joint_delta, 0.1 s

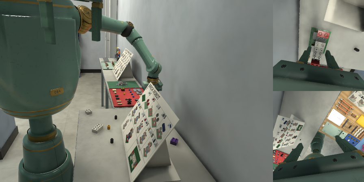R joints 126 30 -105 90 -99 114 -160, 452 -146 528, 0 0 -100, 0 -100 0, 110. L joints 39 85 -80 93 97 -56 -20, 284 541 110, 0 0 -100, -71 -71 0, 48. Torso joints 476. Base. Camera 797 -432 567, -51 79 -34, 83 56 6

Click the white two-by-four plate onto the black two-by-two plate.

L500500501499503499499505 B500500500
